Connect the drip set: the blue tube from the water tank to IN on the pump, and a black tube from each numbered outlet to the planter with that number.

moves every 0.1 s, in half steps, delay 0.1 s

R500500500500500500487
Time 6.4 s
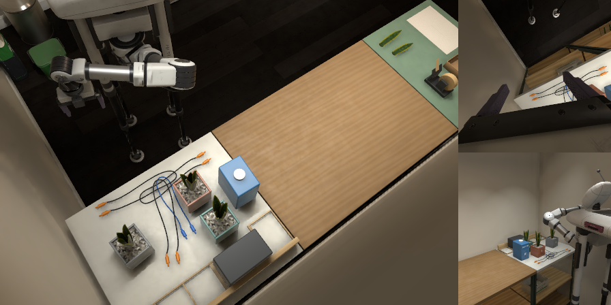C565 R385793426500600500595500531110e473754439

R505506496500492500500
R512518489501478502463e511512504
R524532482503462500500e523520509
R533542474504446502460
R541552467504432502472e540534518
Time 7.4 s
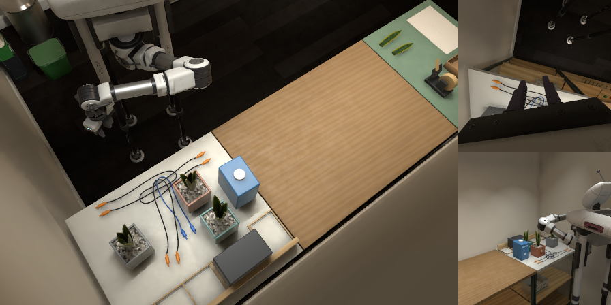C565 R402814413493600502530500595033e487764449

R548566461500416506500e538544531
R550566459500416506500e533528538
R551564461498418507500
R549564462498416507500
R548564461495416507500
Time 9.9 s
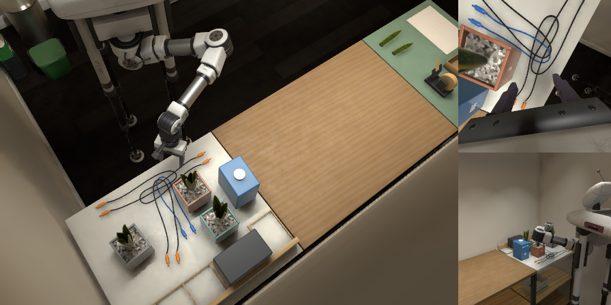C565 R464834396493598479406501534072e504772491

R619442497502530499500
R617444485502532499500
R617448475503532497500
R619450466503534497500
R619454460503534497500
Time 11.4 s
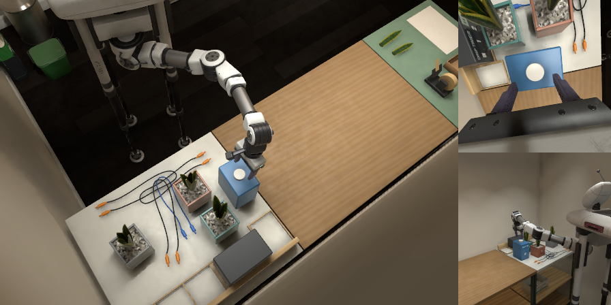C565 R527814379485598490442500581072e500776466

hold
R493512495502500496500
R486526493503500495500
R485538492
R489540494503500497500
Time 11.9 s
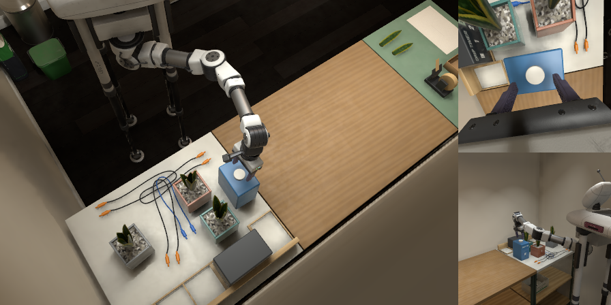C565 R525818378488599491442500581072e500777466

R493538495
R495530497
hold
R500506500
R500500500
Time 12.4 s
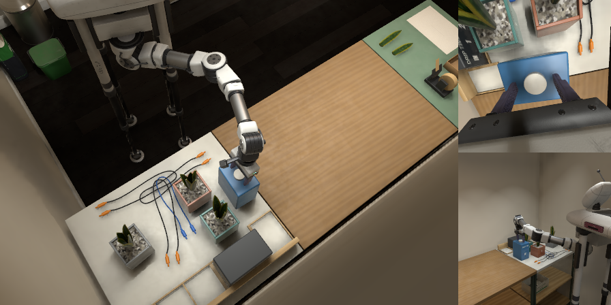C565 R524824377489599492442500581072e501780466

R500500500500500500460
R500500500500500500460
R500500500500500500460
R500500500500500500460
R500500500500500500460
R502500499499500498460
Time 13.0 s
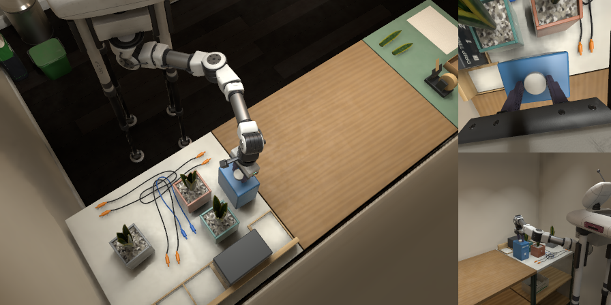C565 R524824378489599492442500581043e501780466

R502500499500500500490
R502500499500500500490
R502500499498500501490
hold
hold
hold
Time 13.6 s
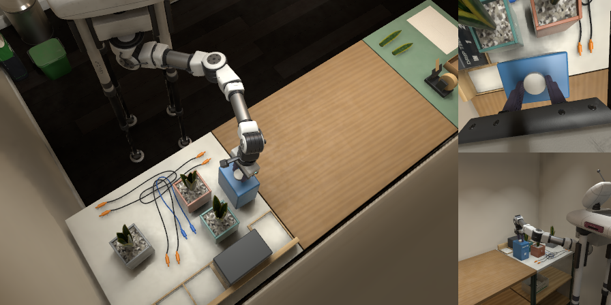C565 R524824378488599492442500582043e501780466

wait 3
R494492508
R487486519
R478484533
R475486541
R478492538
R484498527
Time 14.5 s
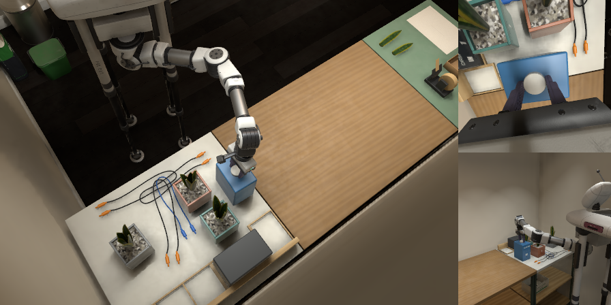C565 R520824384489599492442500581043e503779476

R492500515
hold
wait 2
R498500501500500500523
hold
hold
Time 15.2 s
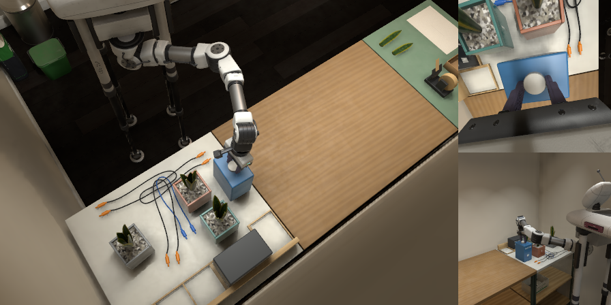C565 R518824386488599492442500581043e504779478

hold
hold
hold
hold
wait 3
R500482500
